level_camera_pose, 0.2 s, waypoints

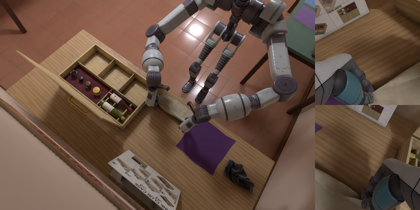R 95 1323 600, 34 90 26, -51 41 -75, 0, tips 21 45 154, 30 61 155, 6 60 154. L 296 1323 447, 15 90 41, 60 -41 69, 0, tips 21 -46 155, 30 -63 155, 5 -60 154. Base. Camera 2197, 7 91 40, 100 -8 0
R524831400534590526449541425000t500500500i500500500m500500500 L574831362515590541560459569000t500500500i500500500m500500500 B500500500

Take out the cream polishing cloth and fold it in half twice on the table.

R522833397536588530451545426000t502514496i499491497m500497499 L572833359517588544559455567000t502483494i499511496m500503499
